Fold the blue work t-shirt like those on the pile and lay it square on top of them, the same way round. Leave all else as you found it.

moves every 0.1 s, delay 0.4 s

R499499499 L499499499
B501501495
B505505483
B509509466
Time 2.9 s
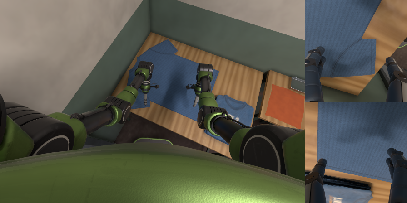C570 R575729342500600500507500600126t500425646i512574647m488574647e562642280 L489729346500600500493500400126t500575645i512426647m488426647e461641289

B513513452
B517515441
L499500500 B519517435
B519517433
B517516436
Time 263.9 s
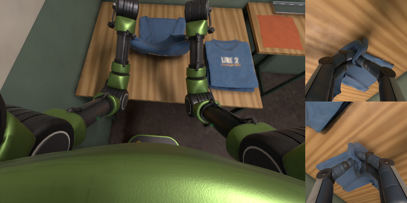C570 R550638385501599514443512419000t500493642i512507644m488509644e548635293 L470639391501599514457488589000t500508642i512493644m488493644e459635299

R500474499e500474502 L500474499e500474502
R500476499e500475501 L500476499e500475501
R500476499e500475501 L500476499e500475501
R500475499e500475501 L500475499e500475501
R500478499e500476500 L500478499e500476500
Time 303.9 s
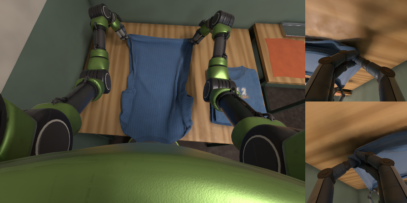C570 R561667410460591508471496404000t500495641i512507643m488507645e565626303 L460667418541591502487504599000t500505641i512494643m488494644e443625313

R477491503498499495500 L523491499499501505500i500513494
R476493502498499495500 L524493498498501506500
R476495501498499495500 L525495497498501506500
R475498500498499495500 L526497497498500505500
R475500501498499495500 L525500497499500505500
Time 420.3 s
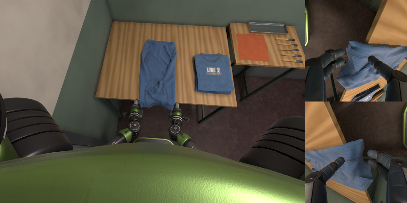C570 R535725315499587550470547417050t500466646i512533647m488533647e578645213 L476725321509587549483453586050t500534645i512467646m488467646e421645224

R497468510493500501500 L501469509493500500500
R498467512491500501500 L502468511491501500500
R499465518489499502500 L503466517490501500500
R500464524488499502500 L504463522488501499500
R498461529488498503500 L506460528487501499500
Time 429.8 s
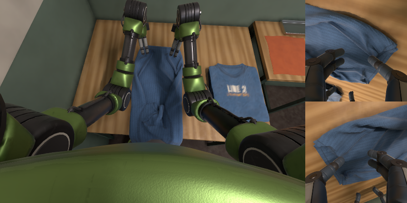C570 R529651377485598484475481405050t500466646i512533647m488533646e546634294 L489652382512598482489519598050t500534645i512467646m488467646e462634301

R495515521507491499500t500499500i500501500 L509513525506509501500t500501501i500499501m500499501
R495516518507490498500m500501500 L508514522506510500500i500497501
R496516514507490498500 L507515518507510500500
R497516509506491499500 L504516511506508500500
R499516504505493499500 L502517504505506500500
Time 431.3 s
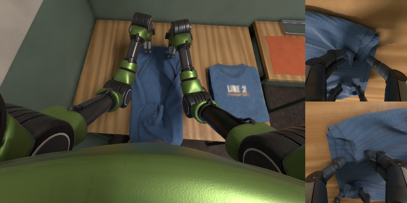C570 R526672391491600497498497400044t500469645i512530647m488530646e546635292 L495672398508600494513505599044t500531645i512471646m488470647e463632303

hold
hold
hold
hold
hold
L500499499
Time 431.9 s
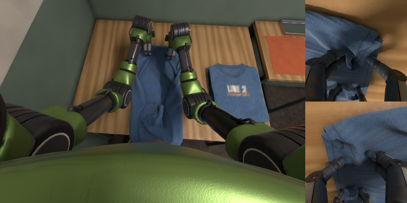C570 R526675391491600497498497400043t500469645i512530646m488530646e546635292 L495674399508600494513505599044t500531645i512470646m488470647e463632303

hold
Ri500501501
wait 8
Ri500500501m500499500 L500499498t500499500m500501500
R500500498t500505500i500495500m500495500 Lt500495500i500505500m500506500
R500500497 L500499497
R500500496i500494499m500495500 L500499497t500495500m500506500
R501500496t500500501i500499500m500499500 L500499497t500499500i500500501m500501500
Rt500510497i500492498m500493498 Lt500490497i500507498m500508497
Rt500519493i500485496m500486496 Lt500481493i500515496m500515495
Rt500523491i500482495m500482495 Lt500480493i500516495m500516495
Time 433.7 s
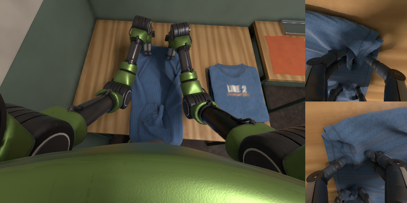C570 R526675391491600497498497400036t500473645i512527647m488526646e546636291 L495674398508600494513504599036t500527645i512474646m488475647e463633302

R500499499t500513496i500487497m500488497 Lt500489497i500510498m500509498
Rt500503501i500495500m500496500 Lt500499502i500502501m500502501
Rt500497504m500501502 Lt500504503m500499502
Rt500496503i500501501m500502502 Lt500505503i500498502m500499502
Rt500496503i500501502 Lt500504502
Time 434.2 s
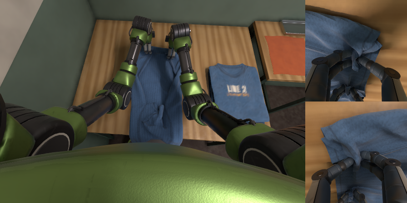C570 R526675390491600497498497400002t500492639i512512643m488511643e546636290 L495674398508600494513505599002t500508639i512488643m488490642e463633302

Rm500501501 Lt500503502m500499501
R500499498t500500501i500499501m500499501 L499499498t500498500i500502500m500502500
R500499497 L499499497
R500500496t500500501m500499500 L499499497
R500500496i500501501 L500499497t500500501
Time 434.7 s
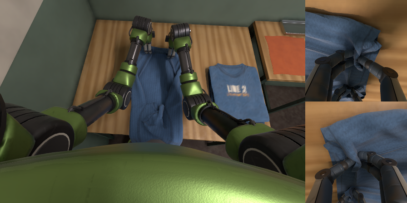C570 R526675390491600497498497400006t500488643i512512645m488512645e546636290 L495674398508600494513505599008t500513643i512487645m488489645e463633302

Rt500499501m500501501 L500499497t500501501i500499501m500499501
Lt500502501
hold
Lt500502501m500499501
hold
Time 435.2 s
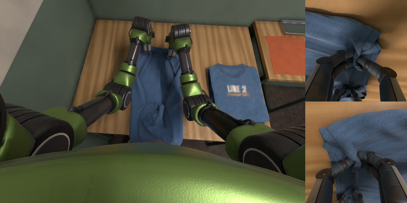C570 R526675389491600497498497400006t500488645i512511646m488511645e546637290 L495674397508600494513504599005t500511644i512489645m488490645e462633301

Rt500499500 Li500499501
Li500499500
R500500498t500506498i500496499m500495498 Lt500494498i500504499m500505498
R500500497t500515493i500489496m500488495 L499499498t500485493i500512495m500512495
Rt500522488i500483492m500482492 Lt500478488i500518492m500518492
R500499497t500520488i500483492m500484492 L499499497t500480488i500517492m500517492
R500499497t500519489 L500499497t500480489
Ri500485493 Li500515493
Rm500485493
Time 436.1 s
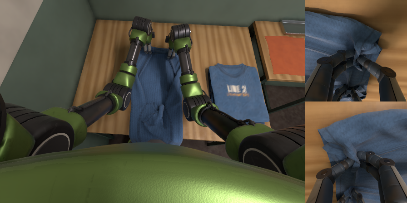C570 R526675388491600497498497400000t500492643i512508645m488508645e546637289 L495674396508600494513505599000t500508643i512491645m488492645e462634301

hold
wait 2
R500497501 L500496501
R500494502 L500494502
R500491504 L500491503
R500490504 L500490503
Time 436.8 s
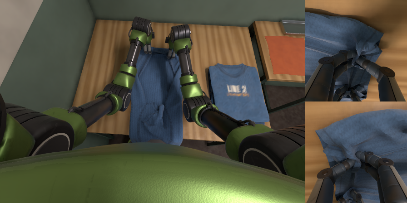C570 R526675388491600497498497400000t500493642i512507644m488507644e546637289 L495674396508600494513505599000t500507642i512493644m488494645e462634300

R500490505 L500489503
R501490505 L501489503
R501490505 L501490503
R501491504 L501491502
R500494502 L500494501
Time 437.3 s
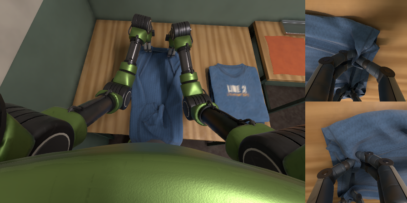C570 R526672390491600497498497400000t500493642i512507644m488507644e546636291 L495671397508600494513505599000t500507642i512493644m488494645e463632302

hold
hold
hold
hold
hold
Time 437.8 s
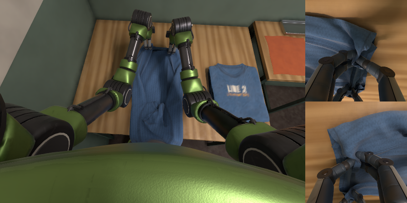C570 R527669392491600497498497400000t500493642i512507644m488507644e546634293 L495667399508600494513505599000t500507642i512493644m488494645e463631304

R500499500t500517491i500486494m500486494 L500499500
R500499501t500509496i500494497m500494497 L500498501
R500498502t500496501i500504501m500504501 L500498503
R500498502t500490503i500509502m500509502 L500498503
R500497502t500489503i500510502m500510502 L500498503
Rt500491502 L500498502
R500498500t500497501i500503501m500503501
L500499500
Rt500501500m500499500
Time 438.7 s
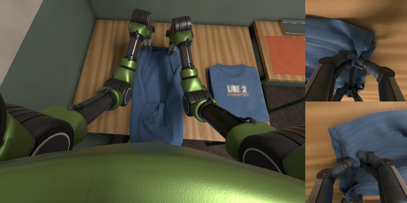C570 R527668392491600497498497400008t500487644i512512646m488512646e546634294 L495667400508600494513505599000t500507642i512493644m488494645e463630305

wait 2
R500500498t500506500i500494500m500494500
R499502496
R499503494t500505500i500494500m500494500
R499503494t500506500i500494500m500494500
R499502496t500506500i500494500m500494500
Rt500506500i500494500m500494500
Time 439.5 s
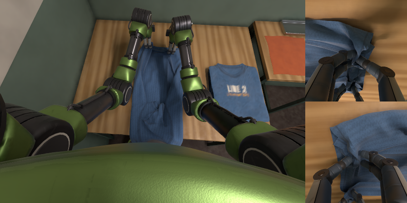C570 R527668393491600497498497400013t500485646i512515647m488514647e546634294 L495667400508600494513505599000t500507642i512493644m488494645e463630305

R500500498t500506499i500493499m500494499
Rt500507499i500493499m500493499
Rt500507497i500494497m500494497
Rt500517491i500486493m500486493
Rt500526484i500479488m500478488
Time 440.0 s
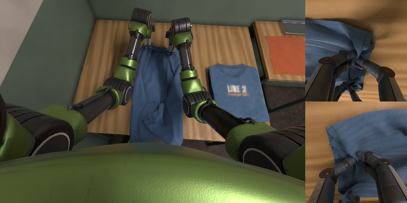C570 R526669391491600497498497400000t500492646i512507648m488507648e546635293 L495667400508600494513505599000t500507642i512493644m488494645e463630305

Rt500528483i500477488m500477488
hold
R500499500
R501498502 L500499500
R501497505
R501497506 L501499501
R501497507 L501499501
R501497508 L501499501
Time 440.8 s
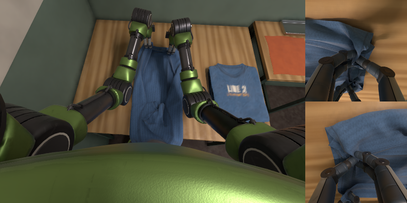C570 R526669391491600497498497400000t500494646i512504647m488504647e546635293 L495667400508600494513505599000t500507642i512493644m488494645e463630305

R501497508 L501499501
R500497508 L501499501
R500497508 L501499502
R501497507 L501499502
R501497506
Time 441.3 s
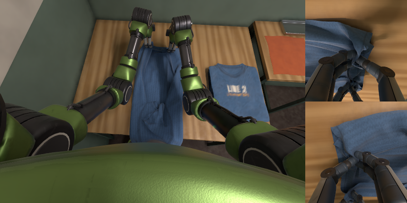C570 R527669395491600497498497400000t500494646i512504647m488504647e546632296 L495667401508600494513505599000t500507642i512493644m488494645e464629306

R501497506 L500498501
R501497505 L500498500
hold
R500499500
hold
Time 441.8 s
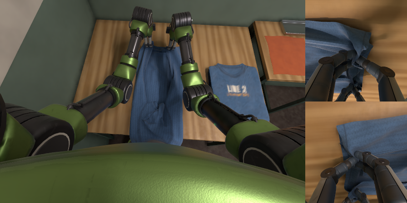C570 R527668398491600497498497400000t500494646i512504647m488504647e546630299 L496667402508600494513505599000t500507642i512493644m488494645e464628307

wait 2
R500499500 L502499501
R501500501 L503500502
R501501502 L505500504
R501502503 L505502504
R500503503 L504503504
R500505503 L502504503
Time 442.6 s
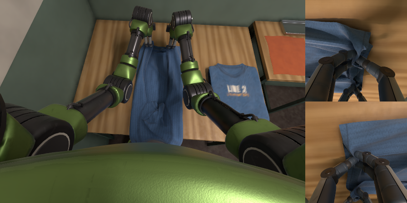C570 R527667400491600497498497400000t500494646i512504647m488504647e546629300 L496667403508600494513505599000t500507642i512493644m488494645e464628308

R500508503 L501506503
R501510503 L501509503
R500510502 L500511502
R500509501 L500510501
L500506500
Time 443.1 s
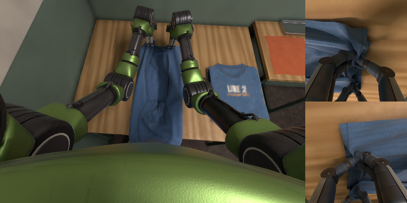C570 R527669401491600497498497400000t500494646i512504647m488504647e546628301 L498668405508600494513505599000t500507642i512493644m488494645e465626309

R500503499
hold
hold
hold
hold
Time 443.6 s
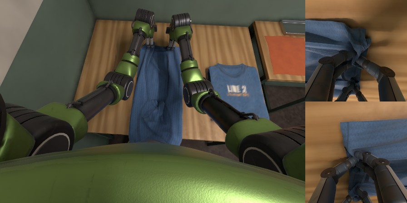C570 R527673402491600497498497400000t500494646i512504647m488504647e546628301 L498673406508600494513505599000t500507642i512493644m488494645e465626309

R500499503t500525485i500480489m500480489 L500499502t500483491i500513494m500514493
R500499506t500510493i500494495m500493495 L500499505t500495496i500502498m500503497
R501499509t500487499i500513499m500513499 L500498508t500515502i500485502m500485501
R501498510t500478500i500526500m500520500 L500498509t500526503i500476502m500476502
R501497510t500472501i500528501m500528501 L501497509t500527503i500476502m500474502
R501496510m500520501 L500496509t500516502i500485501m500484501
R503494512t500491500i500509500m500511500 L500495510t500506500i500494500m500494500
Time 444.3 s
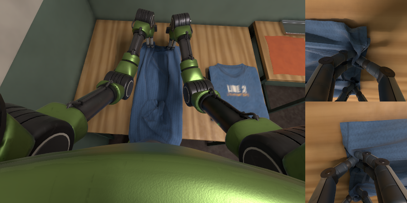C570 R528673404491600497498497400000t500494645i512505646m488505646e546626303 L498673407508600494513505599000t500507642i512492644m488493644e466624311

R504492513t500498500i500502500 L499493512t500501500
R505492512 L497492512
R506491510 L496490511
R507490506 L495489507
R508488502 L495488502
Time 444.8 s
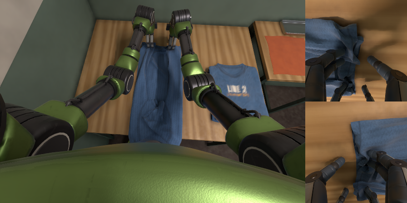C570 R528672409491600497498497400049t500466645i512533647m488532647e546621308 L498671412508600494513505599049t500534645i512468646m488468646e466619315

R510486499 L493486499
R512483497 L491484497
R513481496 L489482497
R513481495 L488482496
R509486496 L491486497
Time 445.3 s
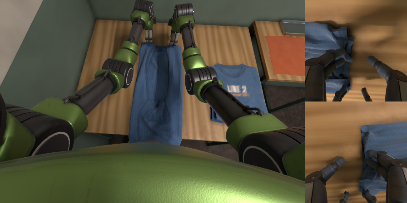C570 R531668413491600497498497400049t500467645i512533647m488532647e547618311 L496667416508600494513505599049t500534645i512468646m488468646e466616318

R505493497
hold
hold
hold
hold
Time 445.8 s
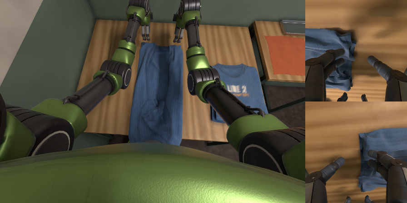C570 R537661412491600497498497400049t500467645i512533647m488532647e549619310 L492660415508600495513504599049t500534645i512468646m488468646e464618318

R501502493499500499500t500505500i500495500m500495500 L499502494499499501500t500495500i500505500m500505500
R502505488497501499500 L498506490498498502500
R502509484496502498500t500501500i500499500m500499500 L497509486497498502500
R502511484495503497500t500507499i500494499m500494499 L497511485496498503500t500495499i500504499m500504499
R502513486495503497500t500501500i500499500m500499500 L497514487496497503500t500499500i500501500m500501500
R502514489495502497500t500506499i500495499m500495499 L498515490496497504500t500495499i500504499m500504499
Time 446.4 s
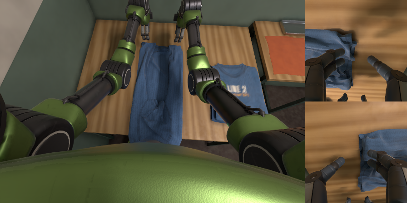C570 R537661411492600496498496400045t500469645i512531647m488531647e549620309 L492661414507600494512505599045t500531645i512470646m488470646e464618317

R501516493496502498500t500499500i500501500m500501500 L499516494t500501501i500500501m500499501
R500516496 L500516497
R500516498 L500516499
R499515498m500501500 L499515499i500499500
R499514499 L499513499
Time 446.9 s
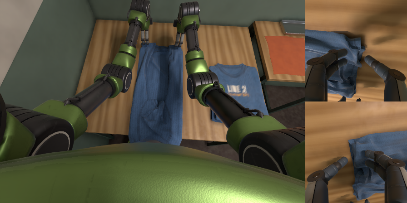C570 R538667405495599489494489401035t500474645i512526646m488526646e549622308 L490667409503599488508512599034t500526645i512474646m488475646e465620315

R500511499 L500511499
R501507499 L500507499
hold
Rt500498501i500499500
hold
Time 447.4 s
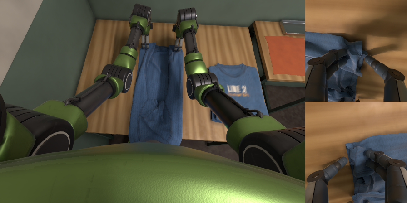C570 R538675404496599488493487401038t500473645i512527646m488527646e548622307 L490674409502599487508512599038t500528646i512473647m488473647e464621315

Lt500501500
Rm500499500
Rt500497502m500499501 Lt500502500
L500501498
Rt500503501i500495500m500495500 Lt500496501i500505500m500505500
R500503497t500505500m500494500 L500501497
Rm500494500 Li500505500m500505500
R500503495t500503499i500499500m500498499 L500501496t500496499i500503499m500504499
R500503495t500509497i500493498m500492497 Lt500486495i500511497m500511497
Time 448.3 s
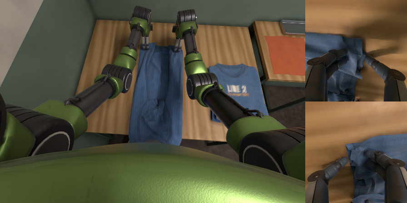C570 R538675405496599489493488401036t500474646i512527646m488527647e549622308 L490675410502599488508512599038t500528645i512473647m488473647e465621315

Rt500515495i500489497m500488496 Lt500478491i500517494m500516494
Rt500515495i500489497m500488497 L499500498t500484494i500513496m500512496
Rt500508497m500492498 Lt500495499i500506499m500506499
Rt500501501i500497500m500497500 Lt500503503i500501502m500500502
Rt500497502i500501501m500500501 Lt500504503i500499502m500499502
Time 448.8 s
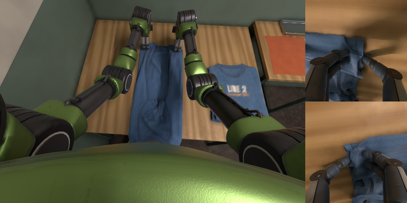C570 R538675404496599488493488401022t500481644i512520645m488520645e548623307 L490675409502599488508512599017t500517643i512482645m488483645e464621314

Rt500496503i500503502m500501501 Lt500504503m500498502
Ri500502501m500500501 Lt500502502m500499501
R500501498t500504499i500497500m500495499 L500500498t500498500i500502500m500502500
R500501497t500511495i500492497m500490497
R500501496i500492498 L500500497t500498500
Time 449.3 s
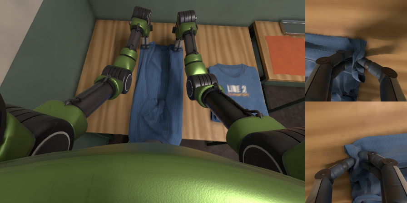C570 R538676404496599488493488401007t500489642i512513644m488514645e548623307 L490675409502599488508512599006t500511643i512488645m488489645e464621314

R500500496t500506498m500493498 L500500496t500500501i500500501
Rt500501500i500498500m500496499 Lt500501501m500499501
Rt500499502i500501501m500498500 Lt500501501i500499501
Rt500497502i500502501m500500501 Lt500501501
Rt500496502i500503501m500501501
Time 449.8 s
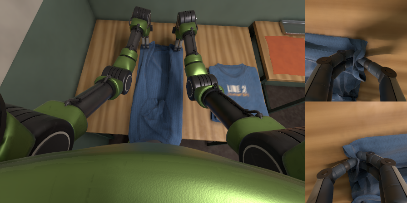C570 R538675403496599488493488401000t500495640i512508643m488509644e548624306 L490675408502599488508512599004t500511644i512489645m488490645e464622314

Rt500496502i500503502
Ri500503502m500502501
Rt500497502i500503502 Lt500501500
R500501498t500502500i500500501m500499500 Lt500497499i500502500m500503500
R500501497t500510495i500493497m500492497 L500500498t500489495i500509497m500509497
R500502496t500519490i500486494m500485494 L500500496t500481490i500515493m500516493
R500501496t500520489i500485493m500484493 L500500496t500478487i500518491m500518491
R500501496t500517490 L500500496t500480488i500517492
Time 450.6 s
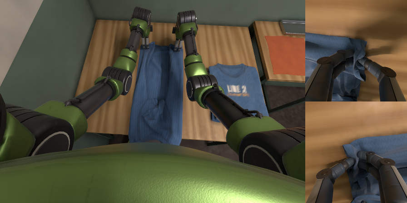C570 R538675403496599488493488401003t500490644i512510645m488510645e548624306 L490675408502599488508512599005t500511645i512489646m488489646e464622314

Lt500480489
hold
hold
R500499500502500500500 L500499500501500500500
R500496501504500500500 L500497502503499500500
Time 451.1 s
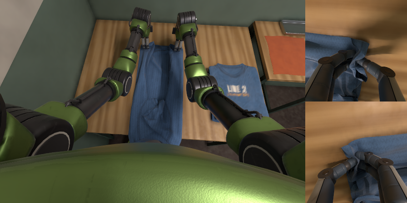C570 R538675402496599488493488401000t500495642i512506644m488508644e549625305 L490675407502599488508512599000t500508643i512492645m488493645e464623313

R501494503505501499500 L499494504506499499500
R501492504506501499500 L499492504507499499500
R501491505508502499500 L499491505508498499500
R501491505509502500500 L499491505508498500500
R501491506508502500500 L499491505508498500500
R501492506507501499500 L500491505508499500500
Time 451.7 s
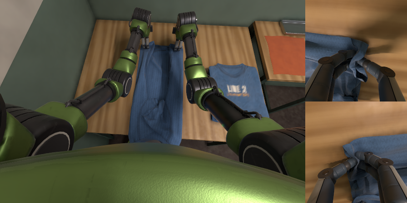C570 R538674403496600492492492401000t500495642i512506644m488507644e548626304 L490674408503600492507508599000t500508643i512492645m488493645e463625311

R500492505507501499500 L500492505507499499500
R500494503506501499500 L500494504506499499500
R500495502504501500500
R501498500
hold
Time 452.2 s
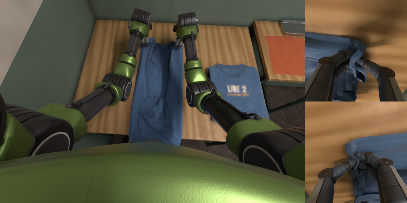C570 R539671406497600505490504401000t500495642i512506644m488507644e548629301 L490670411503600504504496600000t500508643i512492645m488493645e463628308

hold
hold
hold
hold
hold
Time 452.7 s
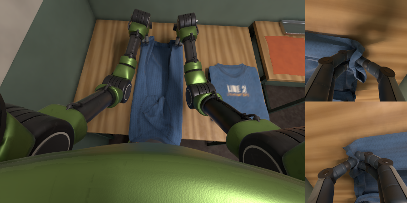C570 R539670407497600509489509401000t500495642i512506644m488507644e548630300 L490669412504600508503492600000t500508643i512492645m488493645e463628307

hold
R499497497 L499497497
R499494495501500500500 L499494495501500500500
R499492493501501500500 L499492492501499500500
R500491492501501500500 L499490490501499500500
R500488491501501500500 L499488489501499500500
R500486489501501500500 L499485488502499500500
R499484487502501500500 L498483487502499500500
R499483486502501500500 L498482486502499500500
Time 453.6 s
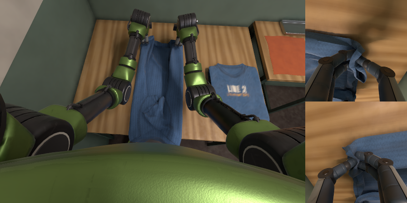C570 R539667405497599510488510401000t500495642i512506644m488507644e548631298 L490667410504599509503491600000t500508643i512492645m488493645e463630305

R499481485502501500500 L498480485
R499480485501501500500 L499479483501499500500
R499478484502502500500 L499478482502498500500
R498476482502502500500 L499477480502498499500
R498474480503502500500 L498476478503498499500
